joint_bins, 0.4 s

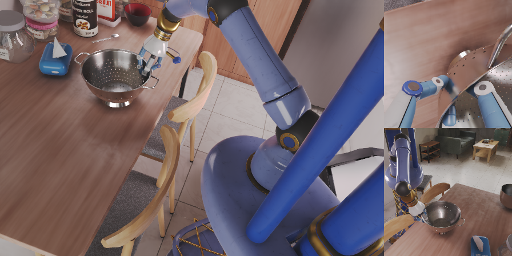R joints -18 55 -21 73 43 60 -109, 631 141 92, 0 33 -94, 0 94 33, 0, tips 0 -7 146, 6 5 145, -4 6 146. Torso joints 508. Camera -221 552 815, 54 -44 -71, -47 -87 18

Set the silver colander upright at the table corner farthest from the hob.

127 122 127 129 125 132 131 72 128 128 128 128 128 128 128 128 128 128
